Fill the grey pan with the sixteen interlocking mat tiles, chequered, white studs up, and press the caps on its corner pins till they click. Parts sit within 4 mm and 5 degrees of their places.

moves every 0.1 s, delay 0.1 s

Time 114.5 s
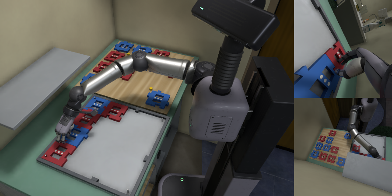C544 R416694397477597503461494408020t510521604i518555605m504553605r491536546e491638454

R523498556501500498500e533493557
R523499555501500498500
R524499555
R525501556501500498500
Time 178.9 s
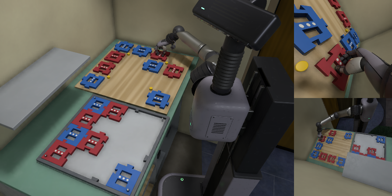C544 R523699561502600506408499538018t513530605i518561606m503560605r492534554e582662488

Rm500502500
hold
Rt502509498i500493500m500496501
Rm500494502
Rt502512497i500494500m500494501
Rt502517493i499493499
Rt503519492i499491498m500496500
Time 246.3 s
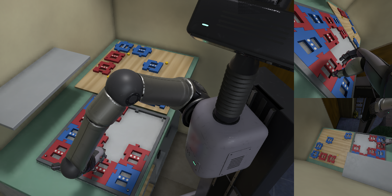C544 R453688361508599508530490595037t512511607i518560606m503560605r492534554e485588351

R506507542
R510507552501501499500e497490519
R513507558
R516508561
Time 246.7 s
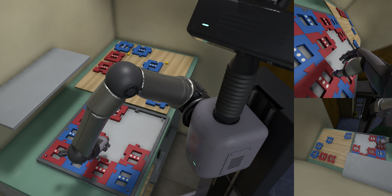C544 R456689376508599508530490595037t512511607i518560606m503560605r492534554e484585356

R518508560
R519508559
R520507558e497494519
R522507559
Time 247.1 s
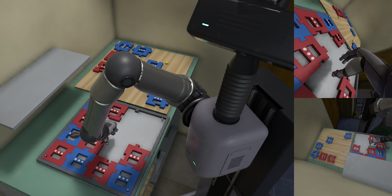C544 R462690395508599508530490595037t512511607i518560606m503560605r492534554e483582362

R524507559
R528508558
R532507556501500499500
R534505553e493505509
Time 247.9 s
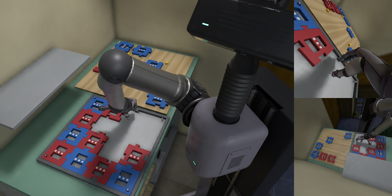C544 R481693429509599508531489594037t512511607i518560606m503560605r492534554e478586368

R544500546
R545501543
R545503540501500499500
R543503537
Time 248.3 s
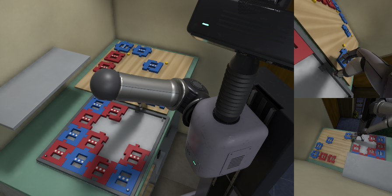C544 R498693446510599508531489594037t512511607i518560606m503560605r492534554e469606365

R540503534
R534502528501500500500
R528503521
R517504512
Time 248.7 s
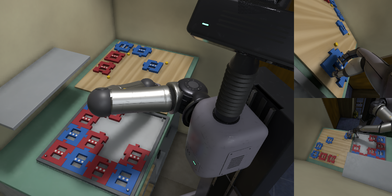C544 R510693455510599509531488594037t512511607i518560606m503560605r492534554e464623372

R509505506
R503505502
hold
hold
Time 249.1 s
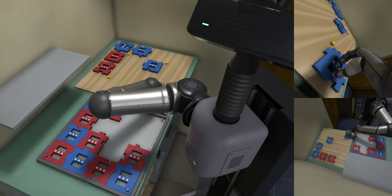C544 R513694457510599509531488594037t512511607i518560606m503560605r492534554e464627374

R499502500
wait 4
R499499499
R499498499
R499498499
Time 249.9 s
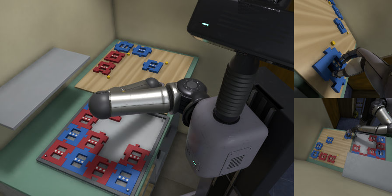C544 R513694457510599509531488594037t512511607i518560606m503560605r492534554e464627374

hold
hold
hold
Rt500493497m500501500
Rt500508498
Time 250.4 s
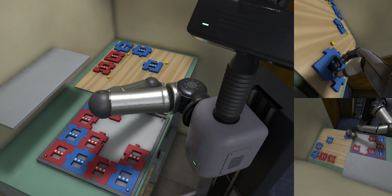C544 R513694457510599509531488594038t512510606i518560606m503560605r492534554e464626374

Rt500521498
Rt500520499
Rt500513499
hold
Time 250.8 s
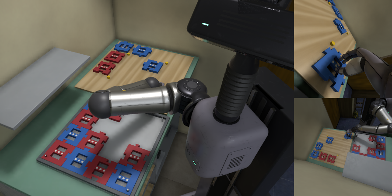C544 R513694457510599509531488594020t512528605i518560606m503561605r492534554e464626374

hold
hold
hold
R500506499
R501510498
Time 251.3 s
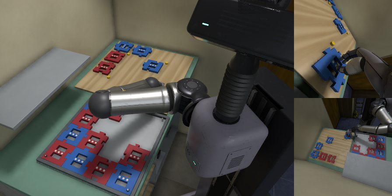C544 R513694457510599509531488594018t512530604i518560606m503561605r492534554e464627374

R500514498
R500515499
R499514500
R499512501
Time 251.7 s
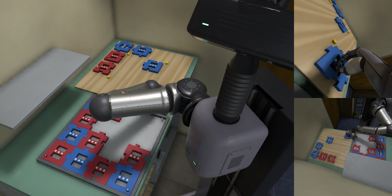C544 R513698456510599509531488594018t512530604i518560606m503561605r492534554e464630374

hold
R499505500
hold
hold
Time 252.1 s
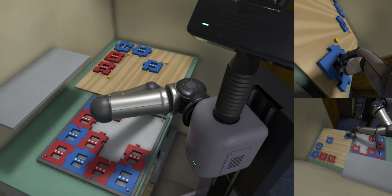C544 R513700457510599509531488594017t512531604i518560606m503561605r492534554e464632374

R499502500t501499500i499494500m500494500
Rt503510498i499493500m500493500
Rt503513497i500494500
Rt503512497i500491499m501494500
Ri500490498m501491499
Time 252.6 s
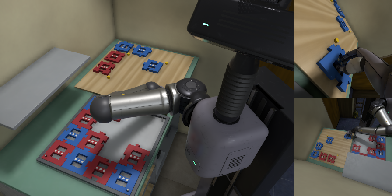C544 R513700457510599509531488594012t513533605i518558606m503557606r492534554e464632374

Rm501491498
Rt501511496
hold
Rt500512496
Rm500493498
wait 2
R499498499
R499493499
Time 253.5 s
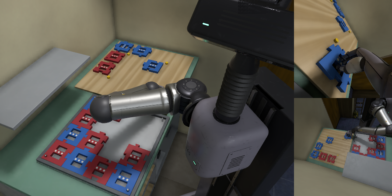C544 R513699457510599509531488594011t513532605i518556606m504555607r492534554e464632374

R499486499
R499482499
R495484499500497500500e501487494
R490488500500493500500e501495491
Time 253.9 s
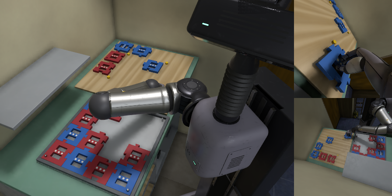C544 R513694456510599509531488594011t513531605i518556606m504555607r492534554e464627373

R484492501500488500500
R478493502501485500500
R473494503501481500500
R469494502500478500500
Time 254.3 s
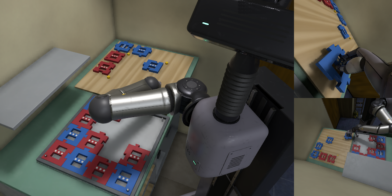C544 R507692457509599511516488598011t513531605i518556606m504555607r492534554e464629369

R466495500500477500500e505512485
R465496497500476500500
R465497495500476501500
R466497494500476501500
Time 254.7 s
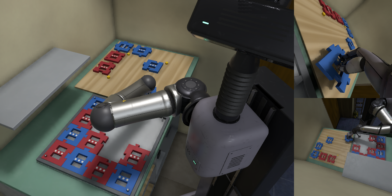C544 R497690457506599512493488599011t513531605i518556606m504555607r492534554e466632365

R467498492500476501500
R468498491500476500500e504508490
R468499490500476500500e504509490
R468501488500477500500e505509492
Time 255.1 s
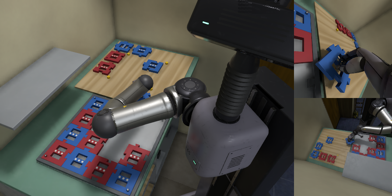C544 R485689454502599513464488592011t513531605i518556606m504555607r492534554e468637360

R469501487500477501500e504507492
R470502485499477501500e504506493
R472502483499476501500
R472502481499476500500
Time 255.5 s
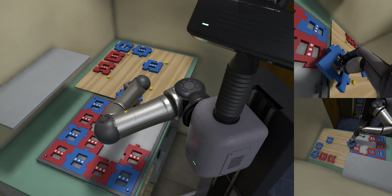C544 R476689450497599513441488580011t513531605i518556606m504555607r492534554e469639358

R474502480500476500500
R474501479500476500500
R476501478500476500500e503504493
R477501477499476501500e503504494
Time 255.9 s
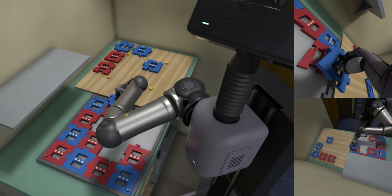C544 R468689444495599512424488564011t513531605i518556606m504555607r492534554e470640356

R478501476499476501500e503504494
R480500475499476500500e503502494
R481501473499476500500e504502493
R483502472500477500500
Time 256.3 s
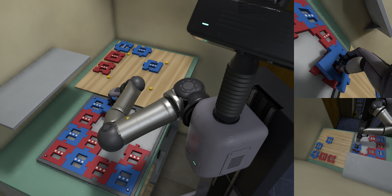C544 R461689435491599509408489538011t513531605i518556606m504555607r492534554e472643353

R484501472500477500500
R486501472499476500500
R487501472499476500500
R489502471499476500500
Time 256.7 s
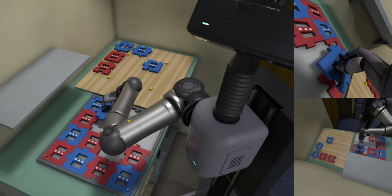C544 R457689427490599506402489516011t513531605i518556606m504555607r492534554e473643351

R491502470499476500500
R493502470499476500500e500491494
R495501471499476500500e498484496
R497501471499476500500e497480496
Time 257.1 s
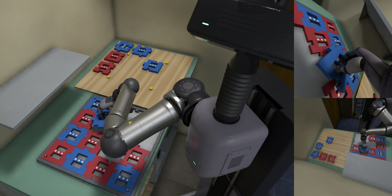C544 R454689416488599502402489486011t513531605i518556606m504555607r492534554e474642349

R498501471500477500500e499479495
R500501471500477500500e499479495
R501500472500476499500e499479496
R502501474499476499500e499483498
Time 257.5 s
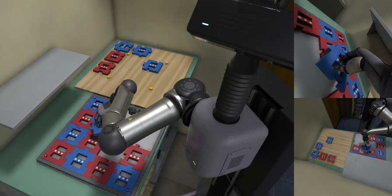C544 R454689406488599499409489461011t513531605i518556606m504555607r492534554e474636347

R503501475499476499500e499483499
R504503476499476499500e499483499
R505504477499476500500e499484499
R507504478500476500500e500485499
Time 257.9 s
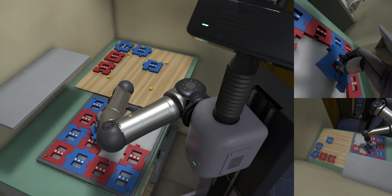C544 R455690398490599496422489438011t513531605i518556606m504555607r492534554e473631347

R508504479499477499500e500485499
R509504480500477499500e501486498
R510505480499476499500
R512506481500476499500
